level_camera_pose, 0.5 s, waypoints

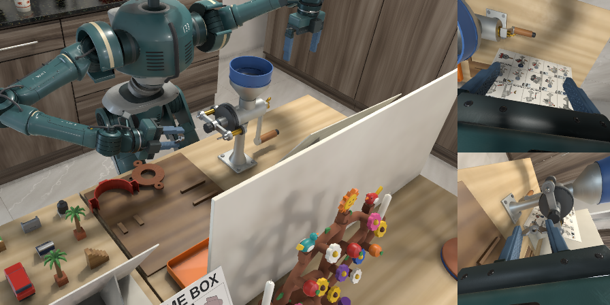R -100 727 979, 79 28 55, 28 -96 8, 41. L 259 533 1193, 0 100 0, 77 0 64, 110. Base. Camera 1682, 4 62 78, 100 -7 0
R475682495579528555528404508041 L565633548500600500577500564110 B500500500

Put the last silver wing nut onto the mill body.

R479678508577503564503400501035 B499500500
